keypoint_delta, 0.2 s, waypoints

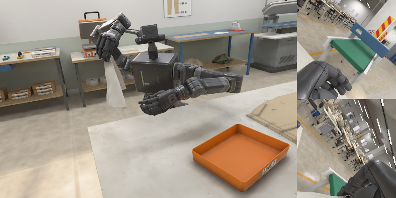R -191 198 925, -39 85 -36, 2 -39 -92, 0, tips 14 41 125, 23 48 125, 6 48 126, -13 47 122, -28 49 109. L -42 371 846, -91 26 32, 33 0 94, 31, tips 15 -24 125, 21 -70 125, 4 -70 125, -13 -71 121, -27 -72 109. Camera 1407, -2 39 92, 100 6 0

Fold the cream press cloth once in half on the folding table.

R512505507482485487486484487t505531485i496485493m499491495l500500500 L500500500499500495502500504t500500500i500500500m500501500r500500500l500500500
